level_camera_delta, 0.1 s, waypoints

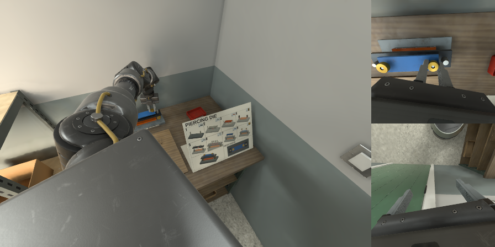R 574 363 -60, 0 100 0, -62 0 78, 110. L -228 682 745, 0 100 1, 99 0 14, 24. Base. Head 52 48. Camera 802, 0 74 67, 100 0 0

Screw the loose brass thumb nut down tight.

R500499499 L500500497499579500487 B500500500 E499500
